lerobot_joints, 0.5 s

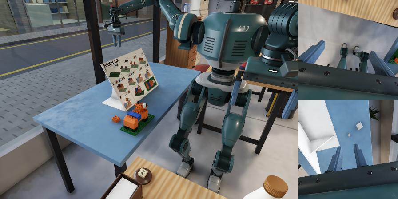R joints 42 138 -83 81 -50 71 -62, 30 -715 294, 0 -1 -100, 0 -100 1, 28. L joints 85 30 -61 84 83 -116 51, 512 169 332, 0 0 -100, 0 -100 0, 110. Torso joints 349. Base. Camera 991 117 575, -74 -44 -50, -51 86 0
{"right_j1.pos": 42.2, "right_j2.pos": 137.8, "right_j3.pos": -83.2, "right_j4.pos": 80.7, "right_j5.pos": -50.2, "right_j6.pos": 70.9, "right_j7.pos": -62.0, "right_grip.pos": 26, "left_j1.pos": 85.5, "left_j2.pos": 29.9, "left_j3.pos": -61.3, "left_j4.pos": 84.0, "left_j5.pos": 82.7, "left_j6.pos": -115.8, "left_j7.pos": 51.4, "left_grip.pos": 100, "t1.pos": 348.8, "forward.pos": 0.0, "left.pos": 0.0, "turn_left.pos": 0.0}

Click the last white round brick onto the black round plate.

{"right_j1.pos": 47.9, "right_j2.pos": 134.8, "right_j3.pos": -94.6, "right_j4.pos": 82.1, "right_j5.pos": -52.5, "right_j6.pos": 62.0, "right_j7.pos": -63.8, "right_grip.pos": 26, "left_j1.pos": 85.5, "left_j2.pos": 29.9, "left_j3.pos": -61.3, "left_j4.pos": 84.0, "left_j5.pos": 82.7, "left_j6.pos": -115.8, "left_j7.pos": 51.4, "left_grip.pos": 100, "t1.pos": 348.7, "forward.pos": 0.0, "left.pos": 0.0, "turn_left.pos": 0.0}
